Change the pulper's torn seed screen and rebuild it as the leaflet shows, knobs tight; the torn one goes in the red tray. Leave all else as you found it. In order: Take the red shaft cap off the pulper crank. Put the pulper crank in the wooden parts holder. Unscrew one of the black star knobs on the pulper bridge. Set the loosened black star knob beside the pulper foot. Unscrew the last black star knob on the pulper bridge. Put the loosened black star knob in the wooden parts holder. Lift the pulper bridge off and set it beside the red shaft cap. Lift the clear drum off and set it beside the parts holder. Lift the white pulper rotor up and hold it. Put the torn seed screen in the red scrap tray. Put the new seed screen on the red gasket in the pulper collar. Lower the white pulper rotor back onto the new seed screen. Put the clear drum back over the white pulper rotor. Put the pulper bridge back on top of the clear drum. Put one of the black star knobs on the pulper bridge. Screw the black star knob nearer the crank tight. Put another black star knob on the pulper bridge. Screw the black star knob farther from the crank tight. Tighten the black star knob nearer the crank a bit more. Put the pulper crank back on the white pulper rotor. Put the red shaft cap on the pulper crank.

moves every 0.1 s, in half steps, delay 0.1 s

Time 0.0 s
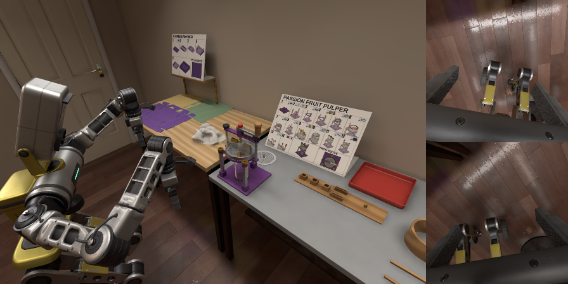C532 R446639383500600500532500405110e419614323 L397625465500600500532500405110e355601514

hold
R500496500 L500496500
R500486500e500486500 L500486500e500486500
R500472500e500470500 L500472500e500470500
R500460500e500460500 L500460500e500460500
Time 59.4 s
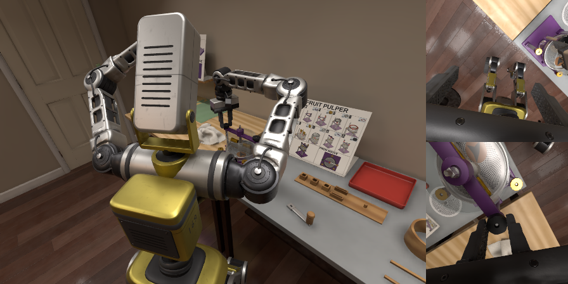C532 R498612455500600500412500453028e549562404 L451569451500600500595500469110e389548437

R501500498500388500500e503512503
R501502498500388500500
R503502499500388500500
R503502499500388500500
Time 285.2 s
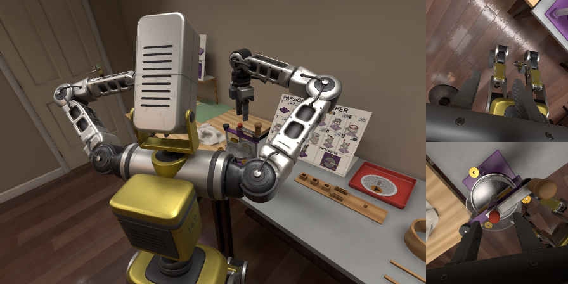C532 R516592438500600500531500405047e564557389 L435597423500600500594500465048e364555428

R573444465e520462432
R562456472e516474446
R546468478e509484463
R526482489e504490480
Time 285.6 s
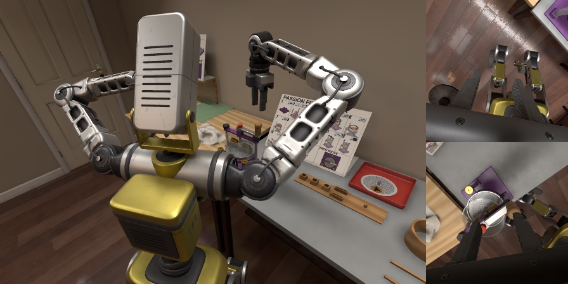C532 R530581432499600500531500405047e568551376 L435597422500600500594500465048e364555428

R508494497
hold
hold
R500500500
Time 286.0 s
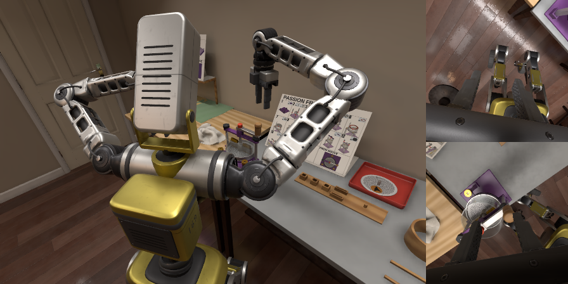C532 R532580431500600500531500405047e569549373 L435597422500600500594500465048e364555428

hold
hold
hold
hold
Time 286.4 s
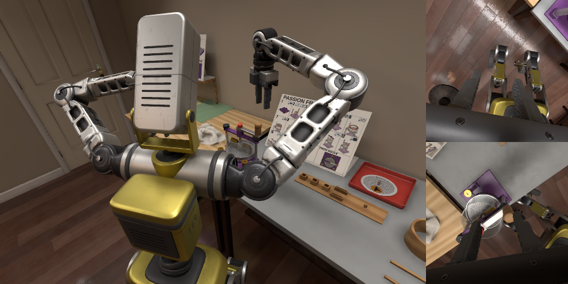C532 R532580431500600500531500405047e569549373 L435597422500600500594500465048e364555428

hold
hold
hold
hold
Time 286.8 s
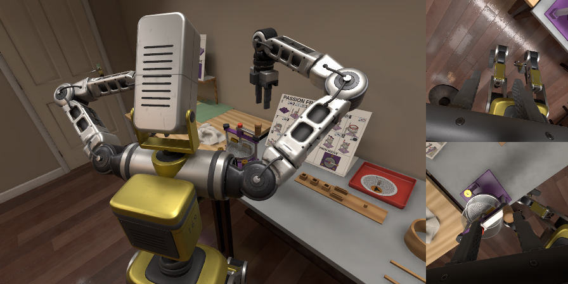C532 R532580431500600500531500405047e569549373 L435597422500600500594500465048e364555428

done
